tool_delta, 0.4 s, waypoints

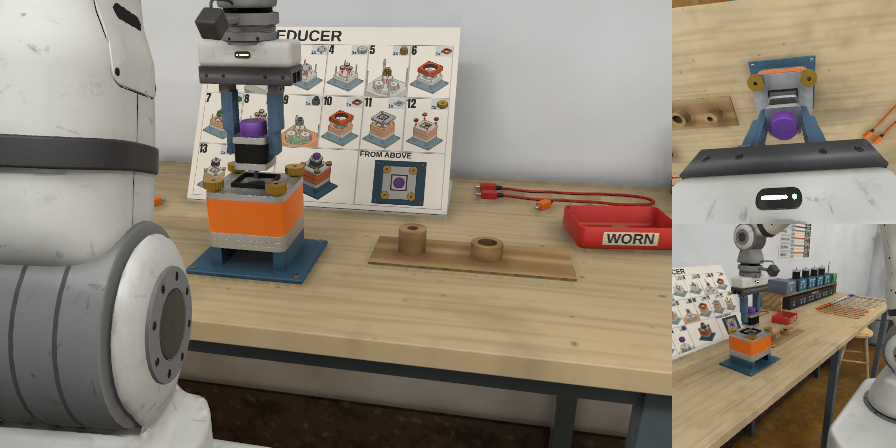R -100 182 764, 0 100 0, -97 0 22, 42. Base. Camera 334, 0 35 94, 100 1 0

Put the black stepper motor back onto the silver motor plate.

R501501505500500500494 B500500500
